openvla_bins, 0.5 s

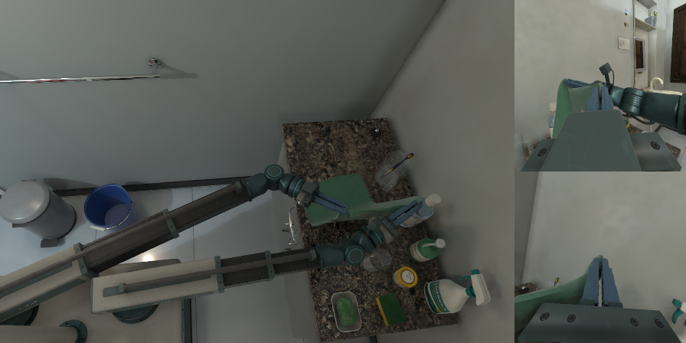R 470 103 969, 83 -56 6, 51 71 -49, 4. L 256 112 955, 85 39 -36, -52 75 -41, 4. Camera 2075, 7 -44 -90

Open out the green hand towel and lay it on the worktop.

124 135 147 115 109 132 0 124 135 144 139 114 139 0
